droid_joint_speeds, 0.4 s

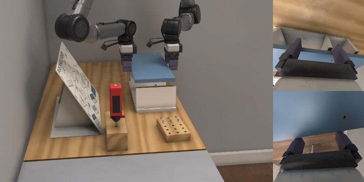R joints -3 18 -110 112 -9 -96 62, -95 -13 927, 1 0 -100, 72 -69 1, 94. L joints -2 41 -86 127 0 -85 -47, 50 137 929, 1 0 -100, 72 -69 0, 94. Torso joints 684. Base. Camera -1131 1452 1477, 61 -71 -36, -76 -65 -1

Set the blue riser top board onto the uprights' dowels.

[-0.03, -0.01, -0.02, -0.04, -0.03, 0.01, 0.02, 0.00, -0.03, 0.01, -0.02, -0.01, -0.02, 0.02, 0.02, 0.00, 0.000, 0.000, 0.000, 0.000]
